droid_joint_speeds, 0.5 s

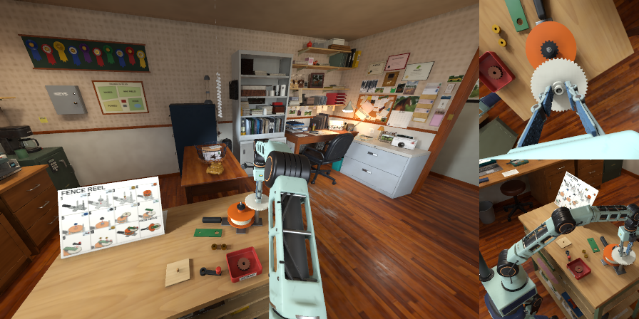R joints 32 47 13 57 -10 76 94, 603 -274 176, 0 0 -100, 91 -42 0, 31. Torso joints 331. Camera 5 98 683, 84 -37 -39, -40 -92 0

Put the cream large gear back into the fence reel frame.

[-0.01, 0.02, -0.01, 0.03, 0.00, -0.04, 0.01, 0.86, 0.000]
